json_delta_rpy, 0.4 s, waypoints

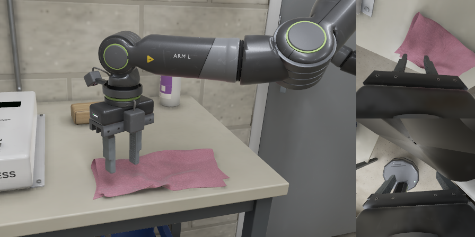R 325 -234 855, 0 0 -100, 0 -100 0, 110. L 479 590 872, 0 0 -100, -34 -94 0, 44. Camera 129 1100 1207, 40 -84 -37, -89 -44 6

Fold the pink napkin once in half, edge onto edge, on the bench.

{"right": {"position": {"x": -0.1, "y": 0.0, "z": 0.0}, "rotation": {"roll": 0.1, "pitch": 0.0, "yaw": 0.0}}, "left": {"position": {"x": -10.4, "y": 9.9, "z": -10.1}, "rotation": {"roll": 0.3, "pitch": 0.0, "yaw": -10.5}, "grip": 0.51}}
